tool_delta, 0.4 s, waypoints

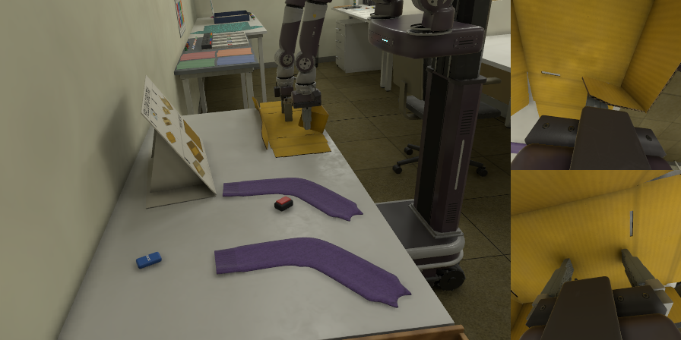R 83 541 1554, 0 100 0, -7 0 100, 92. L 140 514 1344, 0 100 0, 100 0 8, 0. Base. Camera 556, -4 45 89, 100 8 0

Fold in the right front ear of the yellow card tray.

R499500512500500499500 L462506459500500500500 B500500500
